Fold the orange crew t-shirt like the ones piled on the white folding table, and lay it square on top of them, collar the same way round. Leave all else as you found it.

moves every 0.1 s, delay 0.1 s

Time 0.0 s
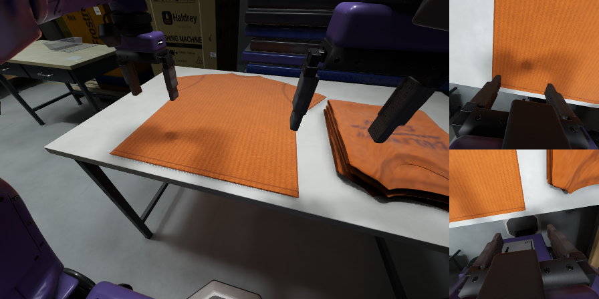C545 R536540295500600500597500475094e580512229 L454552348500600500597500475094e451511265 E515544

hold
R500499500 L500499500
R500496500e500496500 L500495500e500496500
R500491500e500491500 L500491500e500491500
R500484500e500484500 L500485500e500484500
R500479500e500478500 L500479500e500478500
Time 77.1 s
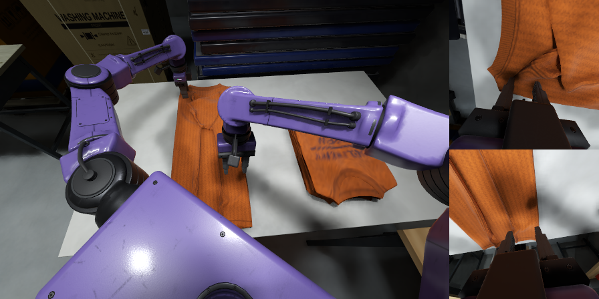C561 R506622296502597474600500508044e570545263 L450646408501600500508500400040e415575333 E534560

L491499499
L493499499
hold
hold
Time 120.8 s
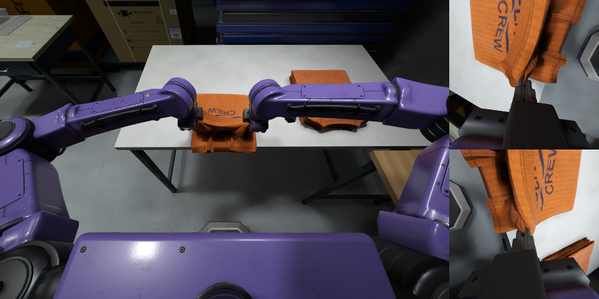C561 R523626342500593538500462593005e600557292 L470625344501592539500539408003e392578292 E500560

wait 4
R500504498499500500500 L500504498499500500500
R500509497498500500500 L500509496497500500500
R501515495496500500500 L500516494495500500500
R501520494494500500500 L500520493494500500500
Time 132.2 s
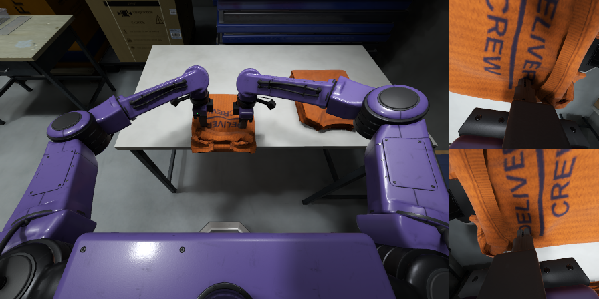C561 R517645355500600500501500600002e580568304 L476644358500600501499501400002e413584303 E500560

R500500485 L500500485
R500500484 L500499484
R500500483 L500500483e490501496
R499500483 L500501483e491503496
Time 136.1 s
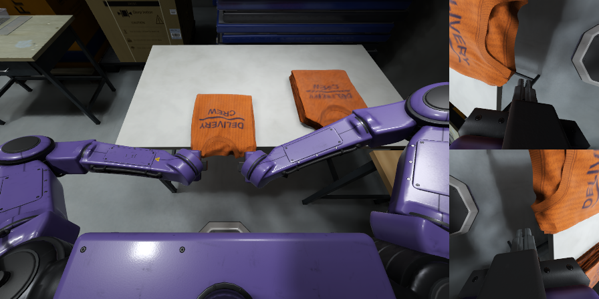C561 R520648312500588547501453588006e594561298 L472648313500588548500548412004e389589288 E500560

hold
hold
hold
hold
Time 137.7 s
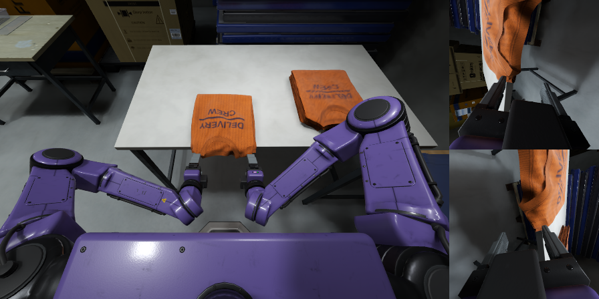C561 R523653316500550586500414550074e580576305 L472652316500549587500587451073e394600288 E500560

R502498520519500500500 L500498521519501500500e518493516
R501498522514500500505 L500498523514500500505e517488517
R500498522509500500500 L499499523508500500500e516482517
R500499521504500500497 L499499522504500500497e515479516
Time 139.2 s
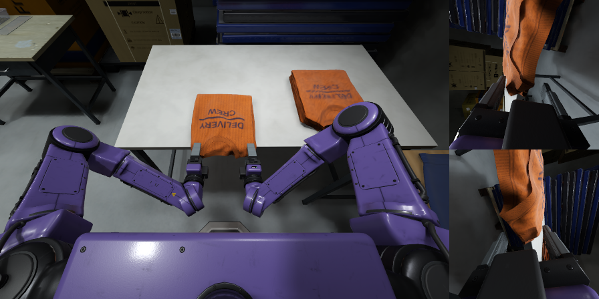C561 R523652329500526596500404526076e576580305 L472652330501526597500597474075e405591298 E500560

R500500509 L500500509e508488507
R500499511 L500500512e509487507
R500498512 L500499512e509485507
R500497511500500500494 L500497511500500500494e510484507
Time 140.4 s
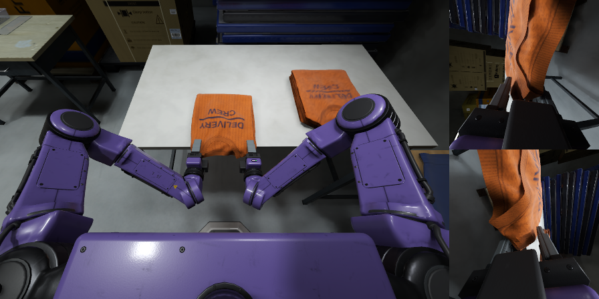C561 R523649334500526596500404526052e576574306 L472649335501525597500597475052e409582302 E500560

R500496496 L500496496500500500495
R500496496500500500496 L500496496500500500497
R500496496 L500496496
R500496496500500500497 L500496496500500500493
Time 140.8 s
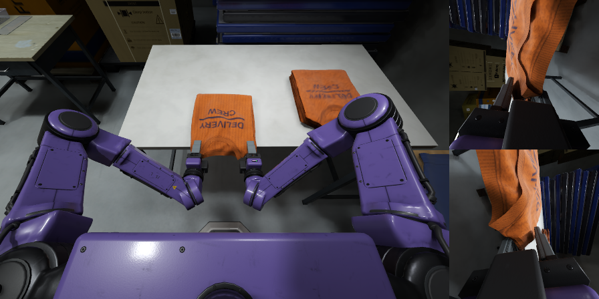C561 R523648333500527596500404527043e577574306 L472648333501526597500597474044e409582302 E500560

R500497496 L500496496
R500498497
R501499498 L500498498
hold
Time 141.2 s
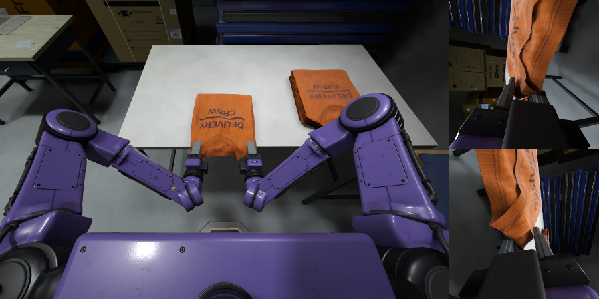C561 R523647332500527596500404527040e577574305 L472647332501526597500597474037e408582302 E500560

hold
hold
L500500500500500500505
hold
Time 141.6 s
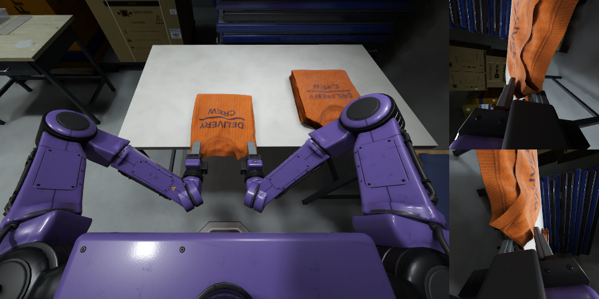C561 R523647332500527596500404527040e577574305 L472647332501526597500597474039e408582301 E500560

hold
L500500500500500500497
hold
hold
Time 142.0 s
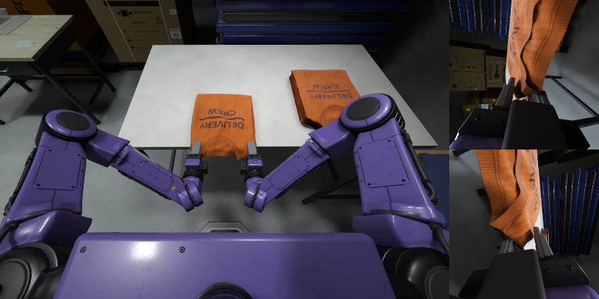C561 R523647332500527596500404527040e577574305 L472647332501526597500597474039e408582301 E500560

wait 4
R500499501500500500503 L500499501500500500497
R499499502500500500496 L500499502500500500505
R499499503 L500499503500500500507
R499500503500500500496 L500500503500500500497
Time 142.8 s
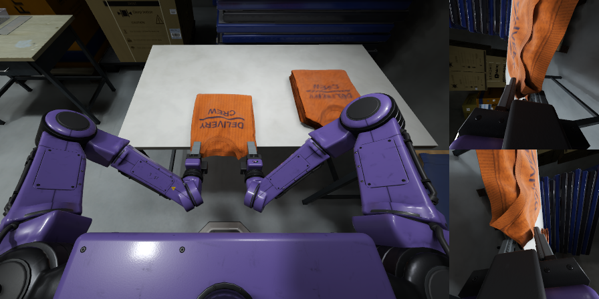C561 R523647332500527596500404527036e577574305 L472647332501526597500597474034e408582301 E500560

R500500503 L500500503
R501500503500500500490 L500500503500500500490
R501501502500500500490 L500501502
R500502500500500500495 L500502501500500500490
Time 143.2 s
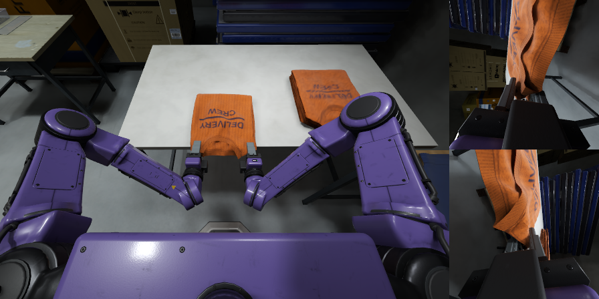C561 R523647333500527596500404527022e577573305 L472647333501526597500597474035e408581302 E500560

R500503499 L500502500500500500490
R500503499500500500492 L500503499500500500490
R500504499 L500504498500500500490
R500504498500500500497 L501504498
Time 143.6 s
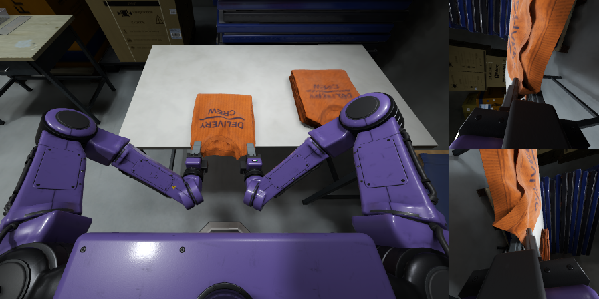C561 R523647333500526596500404526011e577574306 L472647334501526597500597474025e408581302 E500560

R500504498 L500504499
L500503499500500500492
L500502500500500500492
L500502499
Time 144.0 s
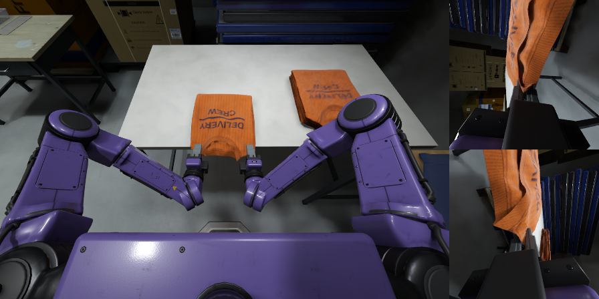C561 R523649333500526597500403526010e576575306 L472648333501525597500597475009e409583302 E500560

R500501500
R500501500500500500495
R500501500500500500495
R500501500500500500495
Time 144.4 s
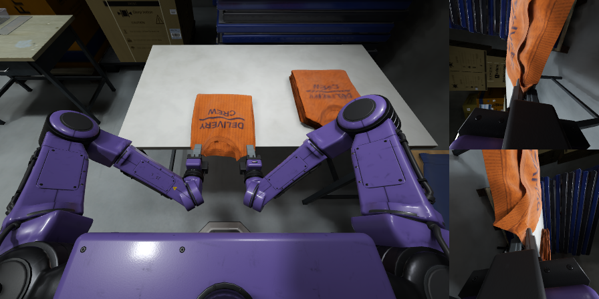C561 R523649333500526597500403526010e576575306 L472648333501525597500597475009e409583302 E500560

hold
hold
hold
hold
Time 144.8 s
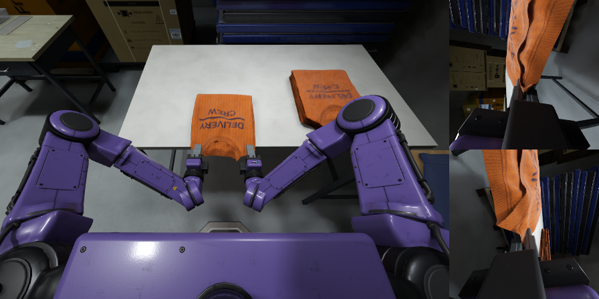C561 R523649333500525597500403525009e576575306 L472648333501525597500597475009e409583302 E500560

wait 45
R500498499 L499498499
R500494499 L500495498
R500490499 L499491498
R500487499 L500488498
R500484500 L500485499
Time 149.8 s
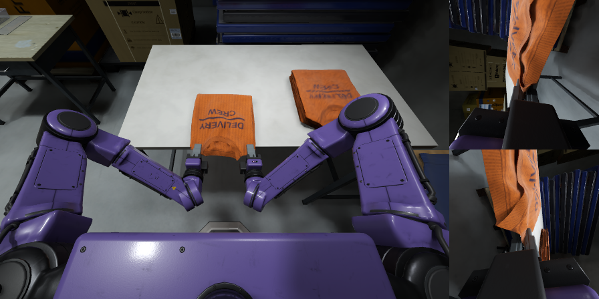C561 R523647332500526597500403526009e577574305 L472647333501526597500597474008e408582302 E500560

R500482501 L500482500
R500479502499500500500 L500479502
R500477503 L500477503499499500500
R500474505498500500500 L500474505
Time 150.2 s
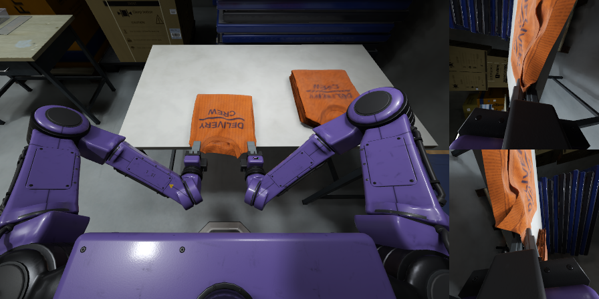C561 R523640333500527596500404527009e579568305 L472640333501526597500597474008e406577301 E500560

R500472507 L500471507498500500500
R500469510498500500500e511469491 L500468510498500500500
R500467511497500500500 L499467512497500500500
R500466513 L500466513497500500500
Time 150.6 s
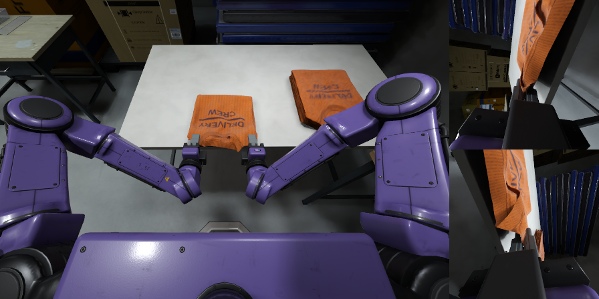C561 R523632335500529596500404529009e581561303 L472632335501528596500596472008e404571300 E500560

R500464514497500500500 L500465514
R500464517 L500464516498500500500e488471488
R500463519498500501500 L500463519498500500500e489472487
R500463522498500501500 L500463522e488473486
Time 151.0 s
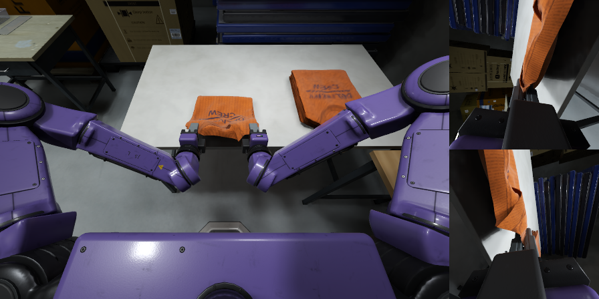C561 R523621340500532595500405532009e585550298 L472621340501531595500595469008e401561297 E500560

R500462524498500501500 L501462524498500500500e490474486
R501461527498500500500 L501462527
R501461529e514481481 L501461529498500500500
R501461531499500500500e513485483 L501461531
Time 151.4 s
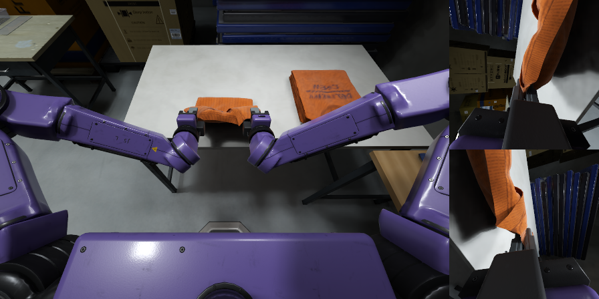C561 R523608349500534594500406534009e590539291 L472608349500533594500594467008e397551292 E500560

R501462532e511488485 L501461532
R501463535500499500500e509489486 L501462533500499500500
R502463538500498500500e508491488 L501463534500498500500
R502464542500497500500e507494491 L502464536500497500500
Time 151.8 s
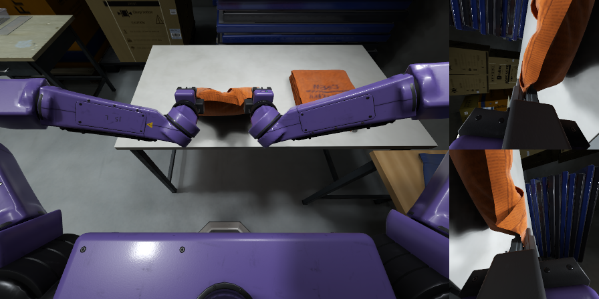C561 R523598358500535594500406535009e593536287 L472597358500534594500594466008e397546289 E500560

R502464546500495501500 L502464538500496500500
R501465548500494501500 L502465538501495500500
R500466550500493501500 L501466538501494500500
R497465552500492500500 L498465537501492499500
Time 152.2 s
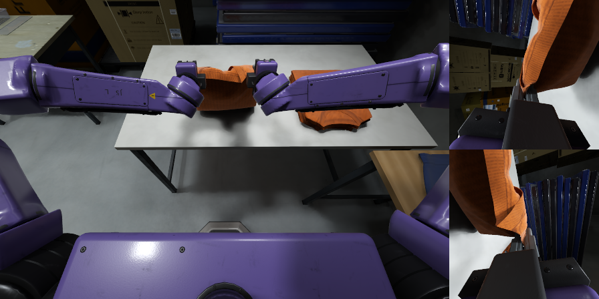C561 R524585375495535594498406535009e594534285 L473585372495534594501594466008e401541290 E500560

R493465554501491500500 L495465537500490499500e519492506
R487466558501488500500 L490465536500488499500e519494507
R482467560500486500500 L486466535500487500500
R479468559500485500500 L484468532500486500500
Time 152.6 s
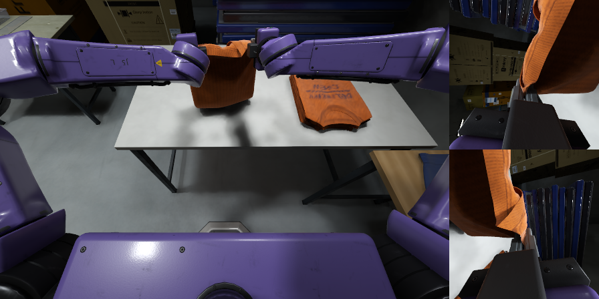C561 R521575393484535592494406535009e589534287 L470574383484534593506594467008e408539292 E500560

R478470555500485500500e467503517 L484470529501486500500
R479472547501486500500 L487471524501486500500
R481473541501487501500 L490473519501487500500
R484475535501488501500 L493475514500488500500
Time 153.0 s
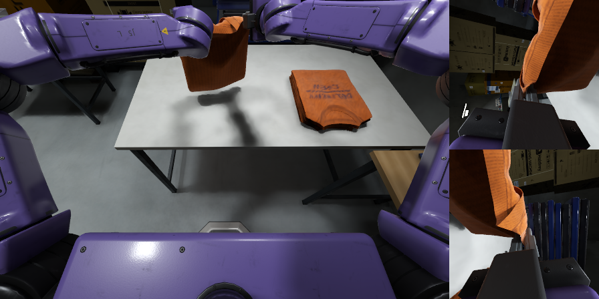C561 R515567407472536589489407534009e581534291 L466566391471534590510594468008e413537293 E500560

R485476531501488501500 L494477511500489500500
R487478527501489500500 L495479509500489500500
R489482525501490500500 L496481508501490500500
R491485521501491500500 L498483506501491500500
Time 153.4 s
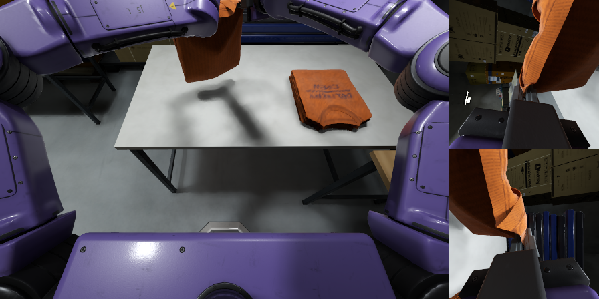C561 R510558418460535585485406531009e573542299 L464558396459534585515594469008e422535295 E500560

R492487518500491500500 L498485504501492500500e517501504
R493488514500492500500 L498486502501493500500e515502505
R494490511500493500500 L499489501500494500500e513502504
hold
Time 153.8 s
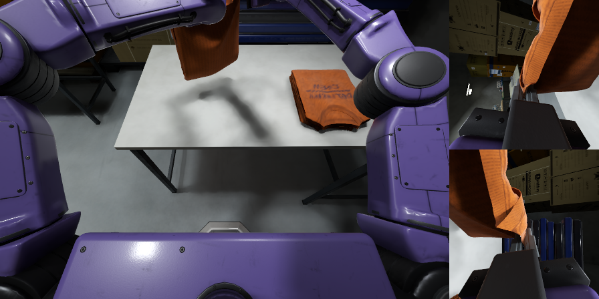C561 R507554423452535580482406530008e566551303 L463554397452534581517594471008e427536296 E500560

L500496500500497500500
hold
hold
hold
